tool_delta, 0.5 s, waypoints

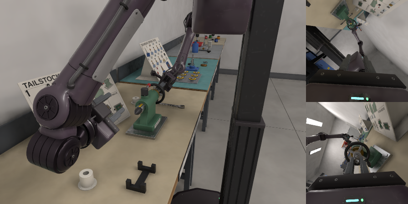R 24 368 1045, -33 0 -94, -51 84 18, 16. L -102 224 525, 33 0 94, -67 -71 23, 40. Base. Camera 494, 0 38 92, 100 0 0

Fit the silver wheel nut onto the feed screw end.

R500501500500501382484 L500500500
